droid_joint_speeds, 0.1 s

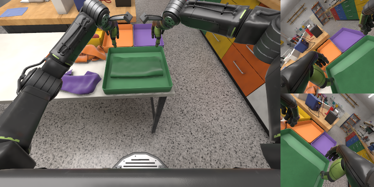R joints 102 22 -105 72 69 -51 53, 676 -80 161, 14 3 -99, 98 16 14, 50, tips 15 14 124, 21 79 126, 4 79 126, -12 80 122, -28 82 109. L joints 69 19 -47 77 31 -82 36, 669 125 163, 14 0 -99, -99 2 -14, 50, tips 15 -14 125, 21 -79 126, 4 -80 125, -13 -80 121, -28 -81 109. Torso joints 352. Base. Head 0 55. Camera 96 0 510, 57 0 -82, 0 -100 0

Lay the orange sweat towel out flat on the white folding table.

[-0.01, -0.05, 0.00, -0.05, 0.01, -0.01, -0.01, 0.48, 0.000, 0.000, 0.000, 0.000, 0.000, 0.000, 0.000, 0.000, 0.000, 0.000, 0.000, 0.000, 0.000, 0.000, 0.000, -0.01, 0.02, 0.01, -0.01, 0.02, 0.03, -0.02, 0.47, 0.000, 0.000, 0.000, 0.000, 0.000, 0.000, 0.000, 0.000, 0.000, 0.000, 0.000, 0.000, 0.000, 0.000, 0.000, 0.000, 0.011, 0.052, 0.00, 0.00, 0.00]
